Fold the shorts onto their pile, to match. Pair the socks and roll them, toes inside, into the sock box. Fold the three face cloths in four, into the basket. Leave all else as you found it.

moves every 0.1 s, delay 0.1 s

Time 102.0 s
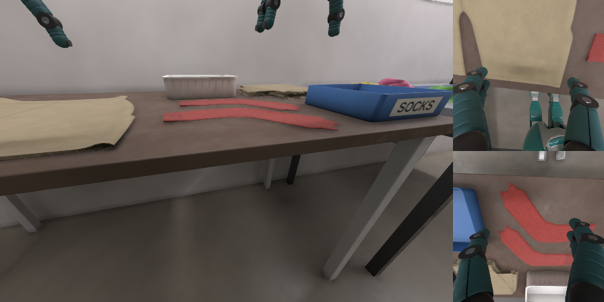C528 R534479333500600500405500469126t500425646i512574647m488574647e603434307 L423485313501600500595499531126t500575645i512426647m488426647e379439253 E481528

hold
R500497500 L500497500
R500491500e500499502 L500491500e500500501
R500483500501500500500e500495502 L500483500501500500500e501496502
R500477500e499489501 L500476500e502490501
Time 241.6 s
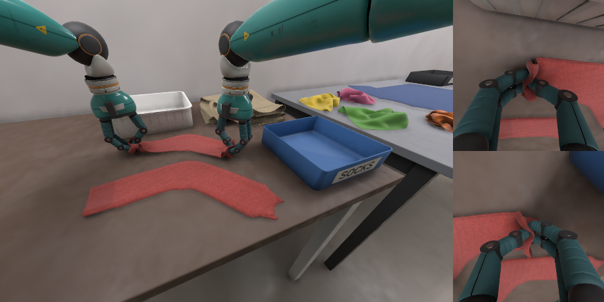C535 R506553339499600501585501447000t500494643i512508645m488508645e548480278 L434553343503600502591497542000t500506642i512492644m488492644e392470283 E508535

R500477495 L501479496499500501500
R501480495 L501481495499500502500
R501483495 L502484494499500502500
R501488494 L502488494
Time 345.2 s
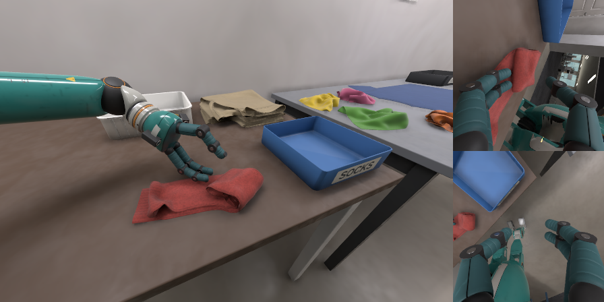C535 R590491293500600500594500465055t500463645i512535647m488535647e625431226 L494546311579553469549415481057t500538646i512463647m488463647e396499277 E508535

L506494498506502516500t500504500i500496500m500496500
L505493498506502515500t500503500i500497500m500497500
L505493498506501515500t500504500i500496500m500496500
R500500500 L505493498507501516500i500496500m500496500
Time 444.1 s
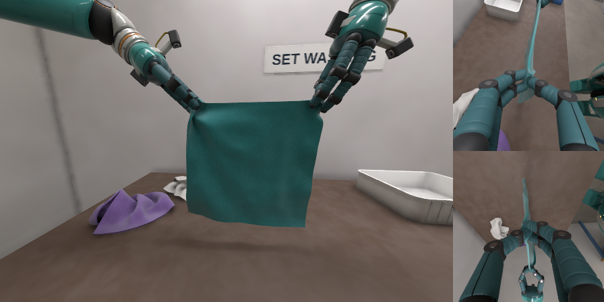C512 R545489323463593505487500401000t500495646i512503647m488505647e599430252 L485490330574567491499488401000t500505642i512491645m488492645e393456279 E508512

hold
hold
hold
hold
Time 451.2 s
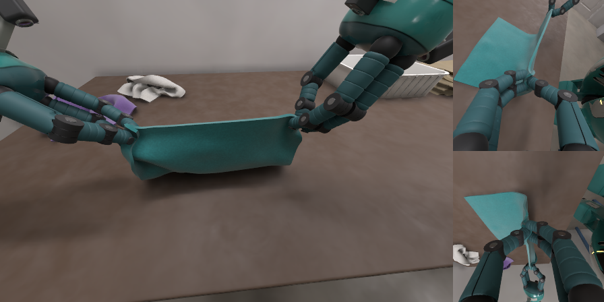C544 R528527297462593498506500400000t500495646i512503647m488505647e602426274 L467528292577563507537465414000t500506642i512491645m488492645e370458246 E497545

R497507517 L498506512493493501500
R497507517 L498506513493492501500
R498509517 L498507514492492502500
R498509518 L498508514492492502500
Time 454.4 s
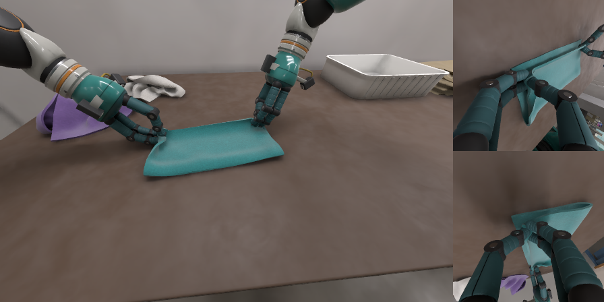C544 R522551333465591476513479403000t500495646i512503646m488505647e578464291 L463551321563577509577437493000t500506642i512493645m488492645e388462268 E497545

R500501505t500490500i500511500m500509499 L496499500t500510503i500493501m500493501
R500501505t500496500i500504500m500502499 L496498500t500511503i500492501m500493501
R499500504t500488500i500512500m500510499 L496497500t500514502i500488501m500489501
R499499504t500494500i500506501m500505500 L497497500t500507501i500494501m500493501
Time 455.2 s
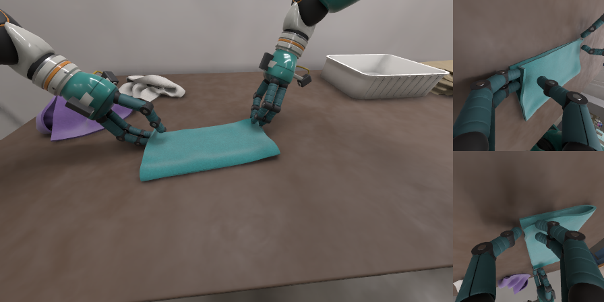C544 R522550337465591476513479403022t500480646i512519646m488519646e575466292 L459549320563577509577437493029t500524646i512478647m488476646e385461266 E497545

R501491505t500493500i500507500m500507500 L489498499t500504500i500496500m500490501
R501492505t500497500i500504500m500504500 L488498499t500504500i500496500m500490501
R501492505t500495500i500505500m500505500 L488497499
R500490504501499500500t500496500i500504500m500504500 L488496499499500500500t500503500i500497500m500493501
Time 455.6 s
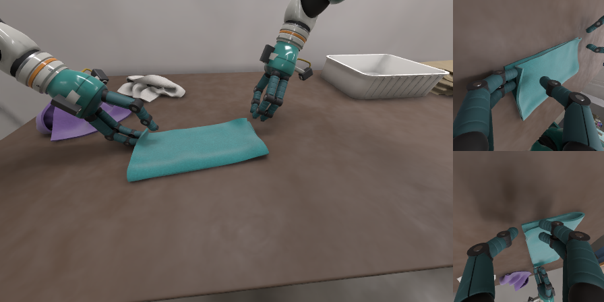C544 R522547339465591476513479403035t500473646i512526646m488526646e574464292 L454548320563577509577437493040t500528646i512473647m488469646e383461263 E497545

R498485500505494499500 L491489499499500503500
R496481496509490497500t500498500i500502500m500502500 L493482499499500506500e502475500
R495478494511488497500 L495477499499500507500i500499500m500502500e504470501
R495478494512487497500t500499500i500501500m500502500 L495478498499500508500t500501500i500499500m500504500
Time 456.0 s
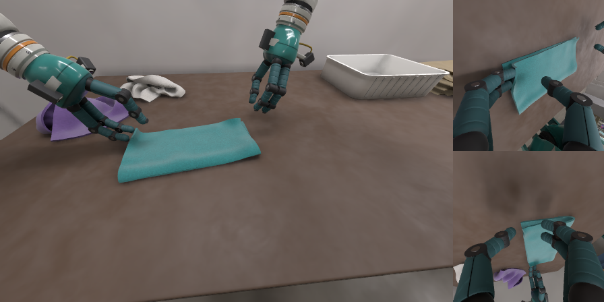C544 R521539338471594483525490404041t500470646i512529646m488529646e577455291 L451541320558581508582442494045t500530646i512471647m488465647e383452262 E497545

R495480494512487497500t500499500i500501500 L494480498498500508500i500499500m500505500
R495480494511488497500m500501500e504472496 L494480499499500507500
R497487496506493498500e501481497 L496487499
hold
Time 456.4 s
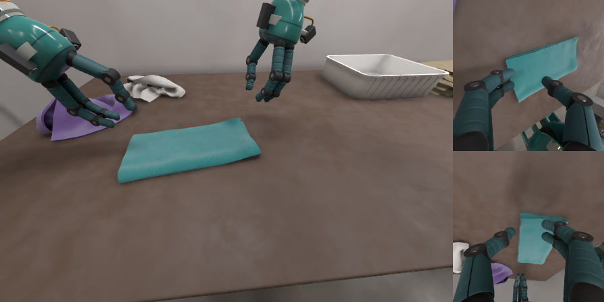C544 R519531336477597493540502408043t500469646i512529646m488530646e579445290 L448534319550586508587450494044t500531646i512471647m488469647e383443262 E497545

R500500500500500500500
R500500501
L501499500500500501500
L500500500
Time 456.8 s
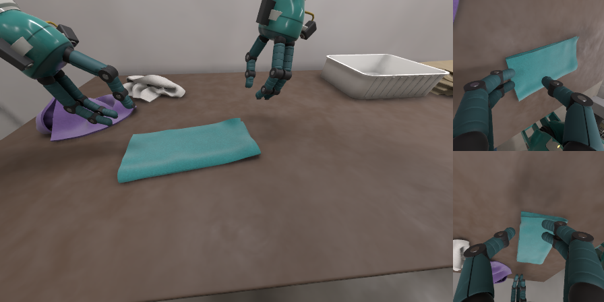C544 R519531336477597493540502408043t500469646i512530646m488530646e579444290 L448533319550587507587451494044t500531646i512470647m488469647e384443262 E497545

R498500499501496500500t500499500i500501500m500501500 L497497502
R496500498502489499500 L492492504499500502500
R493500496503485498500t500498500i500502500m500502500 L489487506499499504500
R488500494504484498500 L487486506499499504500
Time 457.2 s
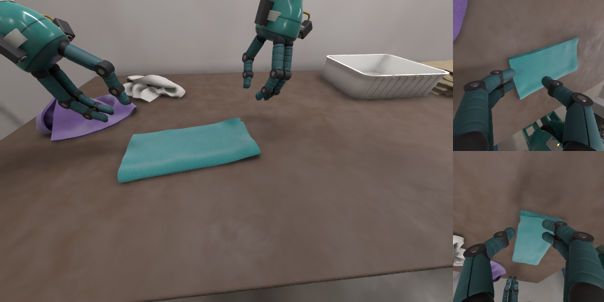C544 R518531336480598492552504414045t500468646i512530646m488531646e577445290 L446530320547588507588453495044t500531646i512470647m488469647e384441261 E497545

R484501491504483498500t500498500i500502500m500502500 L487486506499499504500
R481501489504483498500 L487487506499499505500
R479501488504483498500t500498500i500502500m500502500 L487486506499499505500
R478501487504483499500 L487486506499499504500
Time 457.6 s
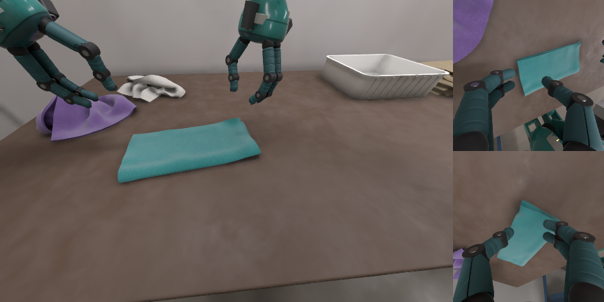C544 R510532331485599493572507431048t500467646i512532646m488532646e572444291 L440524323541591506591459497044t500531646i512470647m488469647e384437260 E497545

R477501487504483499500t500498500i500502500m500502500 L487486506499499504500
R478501488504483498500 L488487506499499504500
R479501488504484498500t500498500i500502500m500502500 L488486507499499504500
R482502489503484498500 L487487506499500505500e505490501
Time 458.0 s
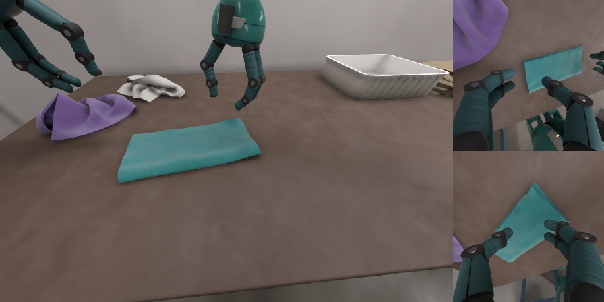C544 R501532326489599496587508451052t500465645i512534646m488534646e565443292 L434518325535593506593464499044t500531646i512470647m488469647e385434260 E497545

R484502491503484499500 L488486506499500505500
R486504492502485499500i500501500 L488486506499499504500
R486507492502487498500t500499500i500501500 L487487507499499504500
R485510492502487498500 L487487506499499504500
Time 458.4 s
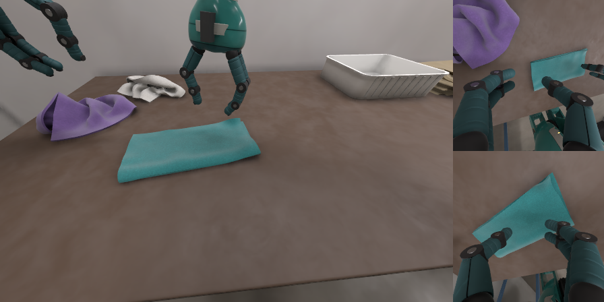C544 R494534323492600497596507472054t500464645i512535646m488535646e559445292 L428512328529595505596471501044t500531646i512470647m488469647e386431260 E497545

R486512492501487498500i500501500m500501500 L488486506499499504500
R487514492501487498500 L487486506499499505500
R487515493502487499500t500499500i500501500 L488486506499499505500
R488516493502487499500m500501500 L488486506499499504500
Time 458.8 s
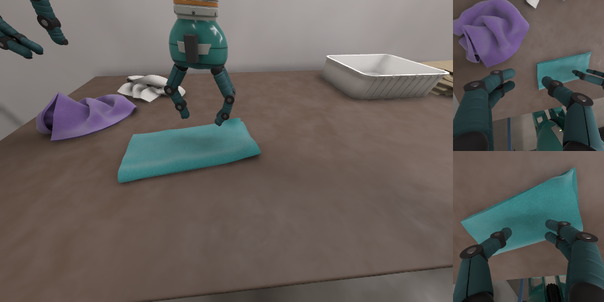C544 R488540319495600498600504492055t500463645i512535646m488535646e552449292 L423506331523597504597477503044t500531646i512470647m488469647e388429260 E497545

R489515494501487498500i500501500 L487487506499499504500
R491513495501487498500 L487487507499499504500
R493510496502487498500t500499500i500501500m500501500e488503498 L488486507499499505500
R495507497502486498500 L488486506499499505500
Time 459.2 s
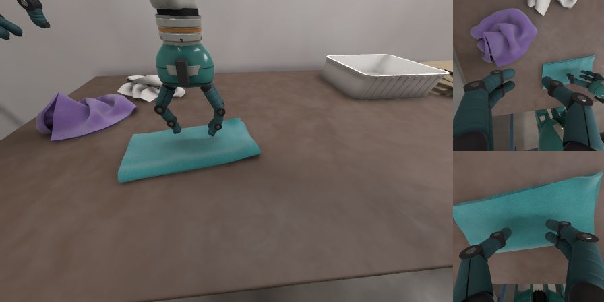C544 R484546317499600499599501512056t500463645i512536646m488536646e546452292 L418500333517599503598483504044t500531646i512470647m488469647e390427261 E497545

R497503499501489499500 L490489504
L495495502499500501500
hold
hold
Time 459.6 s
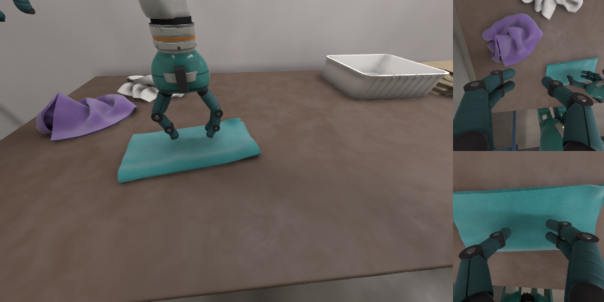C544 R483547317500600500598500521057t500462645i512536646m488536646e545453292 L415497335514599502599486505044t500531646i512470647m488469647e391426262 E497545

hold
R500504499
R500508499
R500510499
R499510499
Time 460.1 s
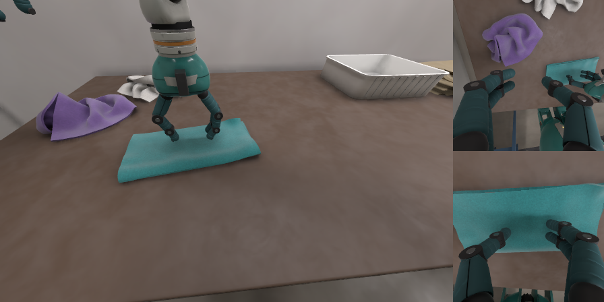C544 R483549317500600500598500521057t500462645i512536646m488536646e544455292 L415498335514599502599486505044t500531646i512470647m488469647e391426262 E497545

R499510499
R499509499
R499507500
R500506500
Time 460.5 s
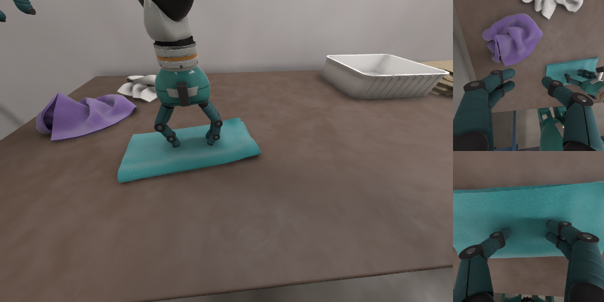C544 R483552316500600500598500521057t500462645i512537646m488537646e543457292 L415497334514599502599486505044t500531646i512470647m488469647e391426262 E497545

hold
R500505500i500500501
Rm500501501
L500500501
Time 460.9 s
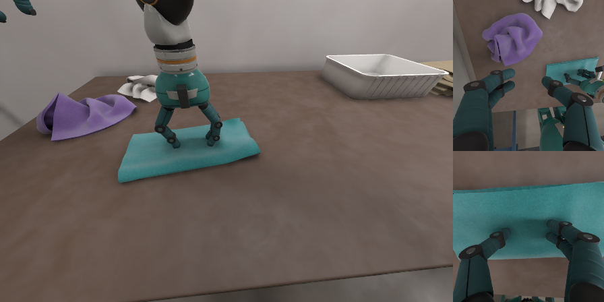C544 R483553317501600500598499521057t500462645i512537646m488537646e543457292 L415498335514599502599486505044t500531646i512470647m488469647e391426262 E497545

Rt500501500m500500501
R500504500t500505500i500497500m500497500
R500503500t500510498i500492499m500493499
Rt500518496i500486498m500486498
Rt500524493i500480496m500480496
Rt500520495i500482497m500482497
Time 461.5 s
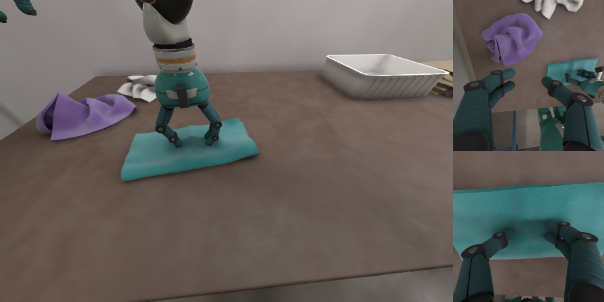C544 R483553317501600500598499521037t500474643i512529645m488529645e543457292 L415498335514599502599486505044t500531646i512470647m488469647e391426262 E497545

Rt500511497
Rt500502502i500495501m500495501
Rt500499502
Rt500496503i500501502m500500502
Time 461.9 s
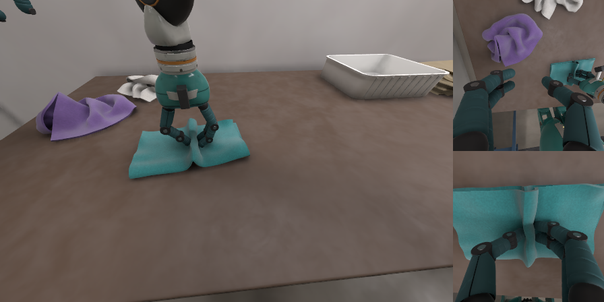C544 R483553317500600500598500521013t500487641i512517644m488517644e543457292 L415497335514599502599486505044t500531646i512470647m488469647e391426262 E497545

Rt500491503i500506502m500505502
Rt500488503i500509502m500508502
Rt500489503i500509502m500509502
Rt500491502i500509502m500509502
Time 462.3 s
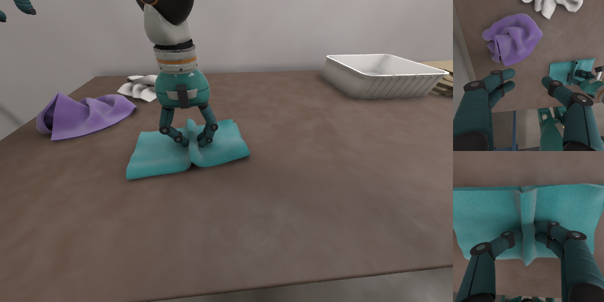C544 R483553317500600500598500521024t500478644i512520645m488520645e543457292 L415498335514599502599486505044t500531646i512470647m488469647e391426262 E497545

Rt500497502i500504502m500503502
Rt500505499i500498500m500498500
Rt500511497i500493499m500493499
Rt500516495i500490498m500489497
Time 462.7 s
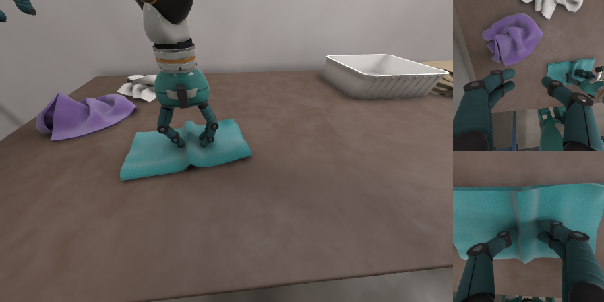C544 R483553317500600500598500521029t500476645i512522646m488522646e543457292 L415498335514599502599486505044t500531646i512470647m488469647e391426262 E497545

Rt500514495i500490497m500489497
Rt500511496i500490497m500490497
Rt500509497i500492498m500491498
hold
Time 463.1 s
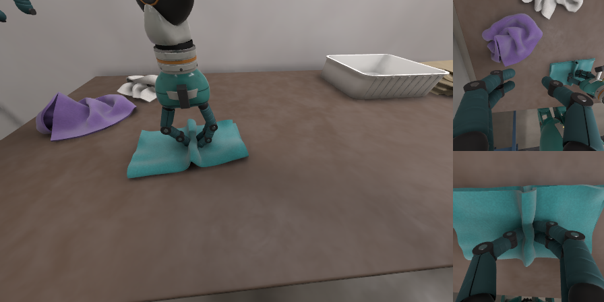C544 R483553317500600500598500521010t500487642i512514644m488515644e543457292 L415498335514599502599486505044t500531646i512470647m488469647e391426262 E497545

Rt500510496i500491498m500490497
Rt500513494i500488496m500488496
Rt500514494m500488496
Rt500514494i500488496m500488496
Rt500514494
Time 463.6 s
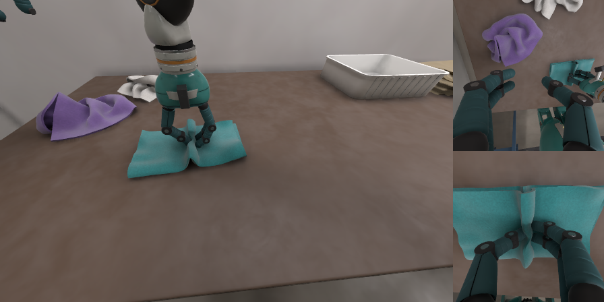C544 R483553317500600500598500521004t500489642i512512644m488510644e543457292 L415497335514599502599486505044t500531646i512470647m488469647e391426262 E497545

R501502499500500500500t500515494i500488496
Rt500515493i500487495m500488495
Rm500487495
Rt500516493
hold
Ri500486495
Rt500516492
hold
Ri500485494m500486494
hold
R501502500
R501500500
R501496499
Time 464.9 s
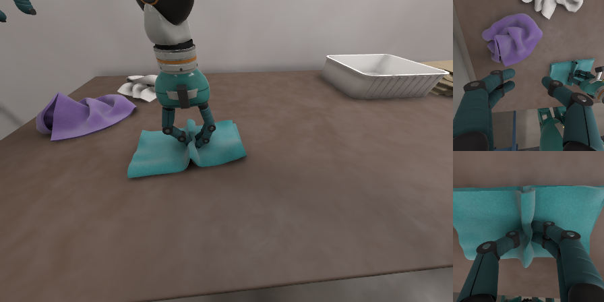C544 R483553317500600500598500521004t500490643i512511645m488510645e543457292 L415498335514599502599486505044t500531646i512470647m488469647e391426262 E497545

R501491499t500517491
R501485500
R501481500
R501478500
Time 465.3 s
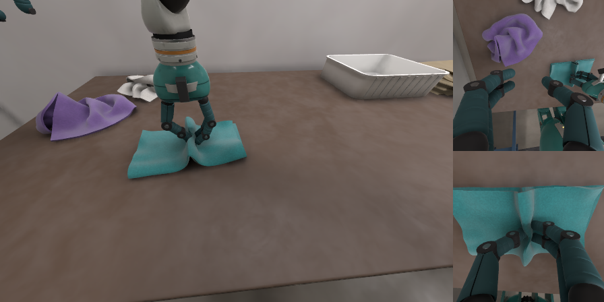C544 R483548316500600500598500521003t500490643i512511645m488510645e545453292 L415497335514599502599486505044t500531646i512470647m488469647e391426262 E497545

R501476500
R501475500
R502475500
R502476500
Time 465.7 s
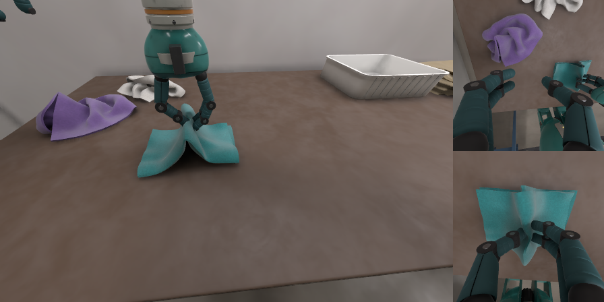C544 R484537316500600500598500521003t500490643i512511645m488510645e547446292 L415497335514599502599486505044t500531646i512470647m488469647e391426262 E497545

R503476501500502500500
R504474501500503500500
R506472502500503500500m500486494
R508471503499504500500e508480496
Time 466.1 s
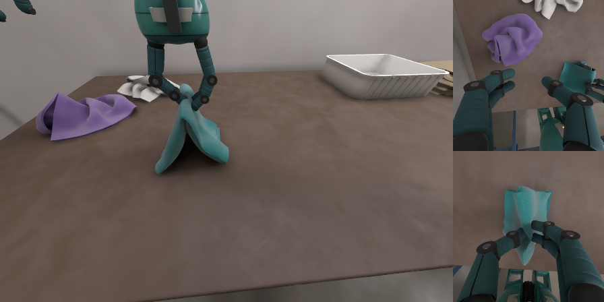C544 R485526317500600500598500518003t500490643i512511645m488510645e551439291 L415498335514599502599486505044t500531646i512470647m488469647e391426262 E497545

R510472503499504500500
R512473503500504499500
R513476504500504499500
R514480505500504500500
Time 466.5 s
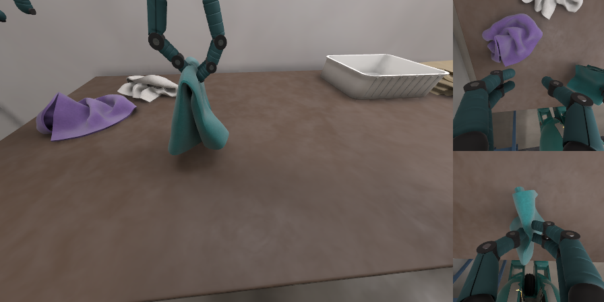C544 R490514318500600500599500512003t500490643i512511645m488510645e555431289 L415498335514599502599486505044t500531646i512470647m488469647e391426262 E497545

R518483506500506502500
R523486506500508503500
R529488508500509503500t500516492
R534489510500509503500
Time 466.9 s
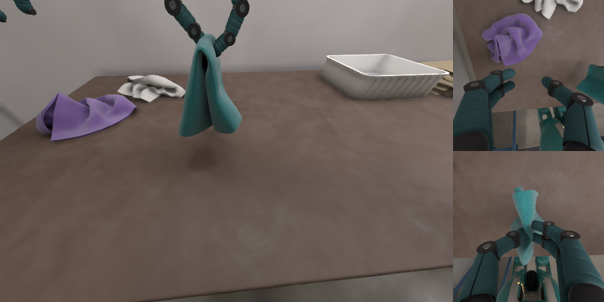C544 R499507320497600501600503503003t500491643i512511645m488510645e566427287 L415498335514599502599486505044t500531646i512470647m488469647e391426262 E497545

R539489511500510503500
R543489512500510503500t500516492
R544490512500509503500
R544491512500509503500e535496487
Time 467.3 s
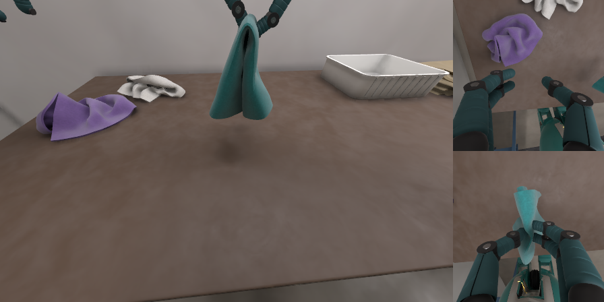C544 R516502325492600502599508489003t500491642i512512645m488510645e583426283 L415498335514599502599486505044t500531646i512470647m488469647e391426262 E497545

R542492512500509503500e531496486
R539493511500509503500
R534495510500510503500
R529496508501510503500
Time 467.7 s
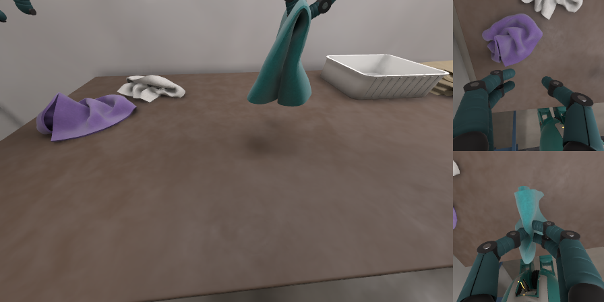C544 R534499329488599504596513475002t500491642i512512645m488510645e596425277 L415498335514599502599486505044t500531646i512470647m488469647e391427262 E497545

R521496506501509503500
R513498504500508502500
R506499502500505501500
hold
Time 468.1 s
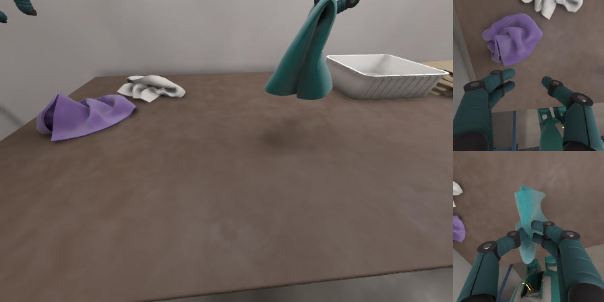C544 R542498332485599506592517463002t500491642i512512645m488510645e601426274 L415498335514599502599486505044t500531646i512470647m488469647e391426262 E497545

hold
hold
hold
R500500500500501501500
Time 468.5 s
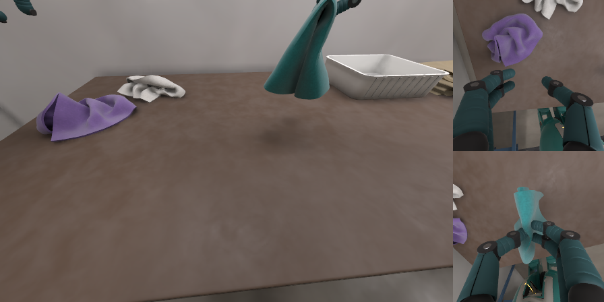C544 R542498332485599506591517463002t500491642i512512645m488510645e601426274 L415498335514599502599486505044t500531646i512470647m488469647e391426262 E497545

hold
R500500500500500500500
hold
hold
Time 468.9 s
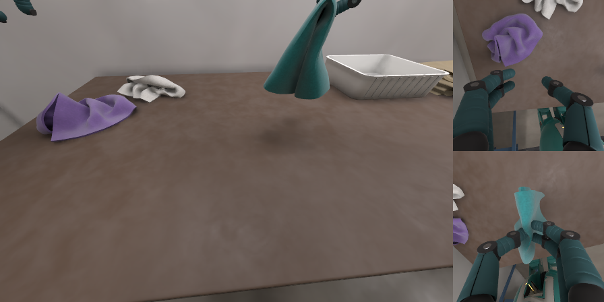C544 R542498332484599506591517463002t500491642i512512645m488510645e601426274 L415498335514599502599486505044t500531646i512470647m488469647e391426262 E497545

hold
hold
hold
hold
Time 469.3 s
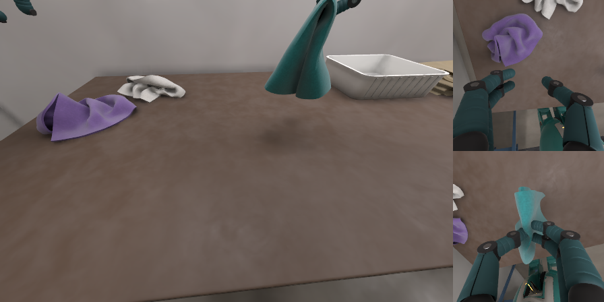C544 R542498332484599506591517463002t500491642i512512645m488510645e601426274 L415498335514599502599486505044t500531646i512470647m488469647e391426262 E497545

hold
hold
hold
hold
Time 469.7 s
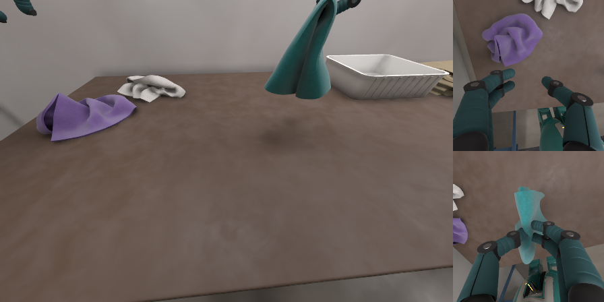C544 R542498332484599506591517463002t500491642i512512645m488510645e601426274 L415498335514599502599486505044t500531646i512470647m488469647e391426262 E497545

hold
hold
hold
B500498501
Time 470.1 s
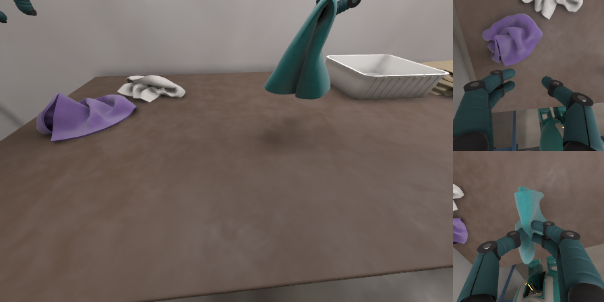C544 R542498332484599506591517463002t500491642i512512645m488510645e601426274 L415498335514599502599486505044t500531646i512470647m488469647e391426262 E497545

B499496504
B497493506
B496490509
B496487511
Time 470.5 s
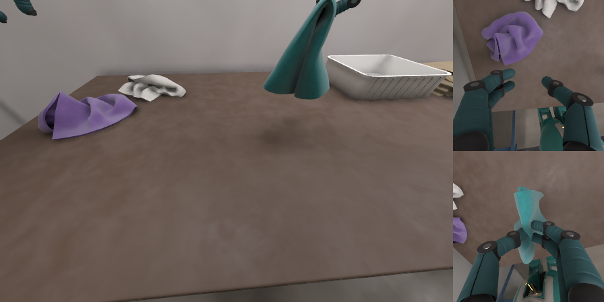C544 R542498332484599506591517463002t500491642i512512645m488510645e601426274 L415498335514599502599486505044t500531646i512470647m488469647e391426262 E497545

B495484514
B494482516
B494479518
B493476520
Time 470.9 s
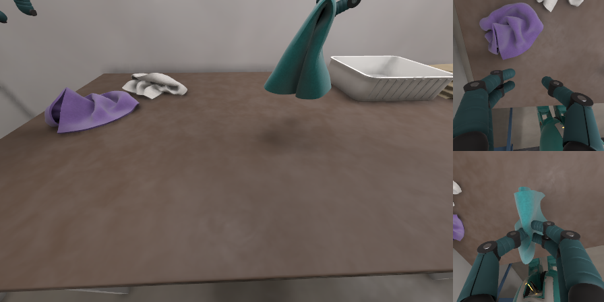C544 R542498332484599506591517463002t500491642i512512645m488510645e601426274 L415498335514599502599486505044t500531646i512470647m488469647e391426262 E497545

B492474523
Ri500484493 B492472525
B491470526
B490468527
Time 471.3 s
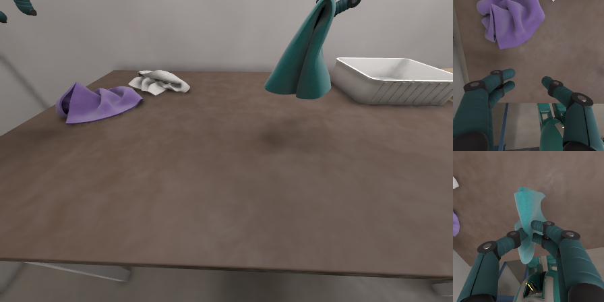C544 R542498332484599506591517463002t500491642i512511645m488510645e601426274 L415498335514599502599486505044t500531646i512470647m488469647e391426262 E497545

B490466529
B490465531
B489464532
Rm500486494 B489462533
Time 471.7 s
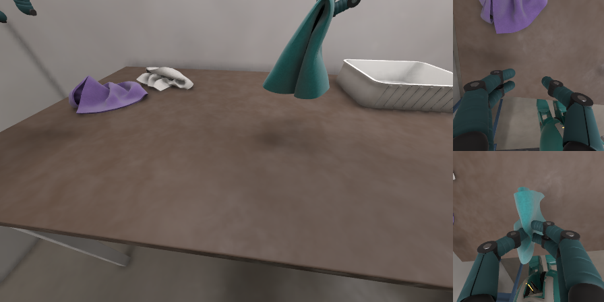C544 R542498332484599506591517463002t500492642i512512645m488510645e601426274 L415498335514599502599486505044t500531646i512470647m488469647e391426262 E497545

B489461534
Rt500516492 B488460535
B488460535
B488460535
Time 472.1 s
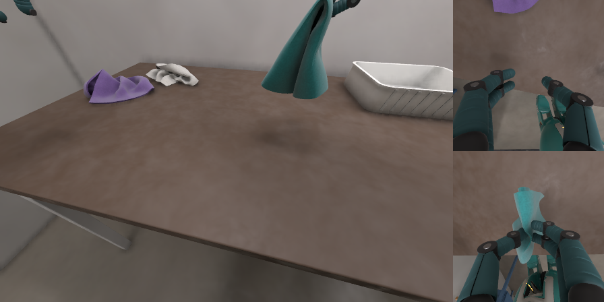C544 R542498332484599506591517463002t500492642i512512646m488510645e601426274 L415498335514599502599486505044t500531646i512470647m488469647e391426262 E497545

B488460534
Rm500485493 B488460534
B489461535
B489461534
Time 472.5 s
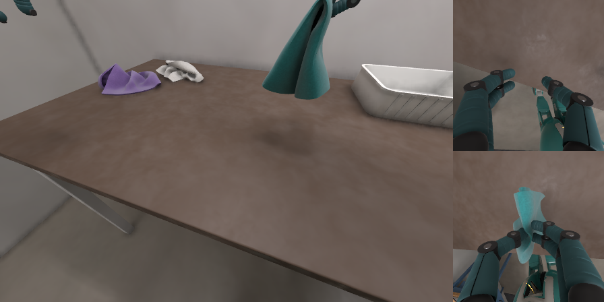C544 R542498332484599506591517463001t500492642i512512646m488509645e601426274 L415498335514599502599486505044t500531646i512470647m488469647e391426262 E497545

B489462533
B489463532
B489464532
B490465531
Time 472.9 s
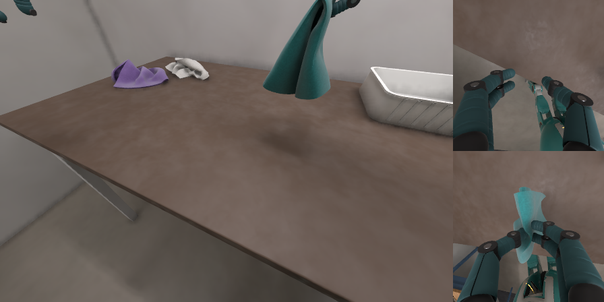C544 R542498332484599506591517463001t500492642i512512646m488509645e601426274 L415498335514599502599486505044t500531646i512470647m488469647e391426262 E497545

B490467528
B491469526
B491471525
B492473524
